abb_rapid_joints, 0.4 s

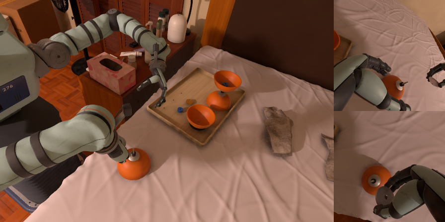R joints 119 29 -68 62 -109 105 -121, 592 94 186, -53 54 -66, 66 -23 -71, 37, tips 13 14 105, 18 63 105, 4 63 106. L joints 37 103 -14 102 165 -54 58, 556 292 206, -10 -96 -26, -88 -3 48, 70, tips 13 2 105, 18 -80 105, 3 -81 105. Torso joints 80. Base. Camera 837 -127 687, -29 61 -74, 85 52 9
T_ROB_R: MoveAbsJ [119.5,28.8,-67.6,61.5,-109.0,105.3,-120.8], vmax, fine, tool0;
T_ROB_R: g_MoveTo 36.5;
T_ROB_R: Set_thumb [12.7,13.9,104.9];
T_ROB_R: Set_index [17.9,62.6,105.4];
T_ROB_R: Set_middle [3.5,63.4,105.6];
T_ROB_L: MoveAbsJ [37.4,102.5,-14.3,102.0,165.3,-54.4,58.2], vmax, fine, tool0;
T_ROB_L: g_MoveTo 70.2;
T_ROB_L: Set_thumb [12.7,2.3,104.7];
T_ROB_L: Set_index [18.0,-80.2,105.4];
T_ROB_L: Set_middle [3.3,-80.8,105.4];
Set_torso [79.9];
Set_base [0.0,0.0,0.0];

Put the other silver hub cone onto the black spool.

T_ROB_R: MoveAbsJ [123.2,25.9,-71.7,62.1,-113.7,101.9,-125.9], vmax, fine, tool0;
T_ROB_R: g_MoveTo 21.8;
T_ROB_R: Set_thumb [12.9,19.5,104.4];
T_ROB_R: Set_index [17.6,58.5,104.3];
T_ROB_R: Set_middle [3.7,60.1,104.2];
T_ROB_L: g_MoveTo 70.4;
T_ROB_L: Set_thumb [12.8,1.6,104.7];
T_ROB_L: Set_index [17.9,-80.4,105.4];
T_ROB_L: Set_middle [3.3,-81.0,105.4];
